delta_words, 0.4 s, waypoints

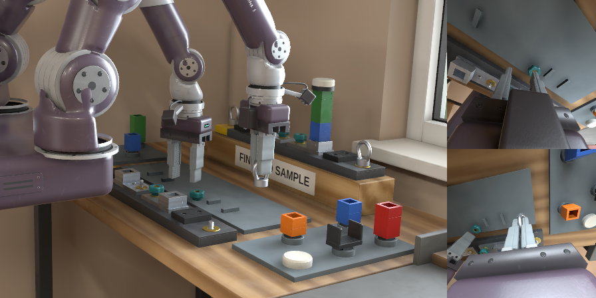R 83 336 1352, 0 100 0, 55 0 -84, 8. L -65 389 1484, 0 100 1, 86 1 -50, 41. Base. Camera 448, 1 22 98, 100 -4 0

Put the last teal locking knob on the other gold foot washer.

R right 0 tipaway 0 close 8 L right 25 down 4 near 16 ccw 22 B500500500
